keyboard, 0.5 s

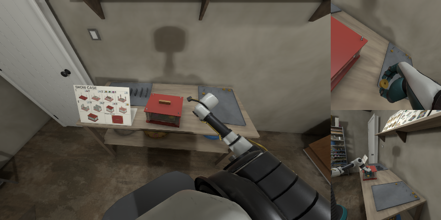R 243 590 525, -1 100 0, 31 0 95, 22, tips 15 30 124, 24 67 126, 6 67 125, -10 43 57, -22 41 52. Base. Camera 736, 0 74 67, 100 0 0

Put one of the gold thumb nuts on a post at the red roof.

> a113 r40 s19 q17 x15
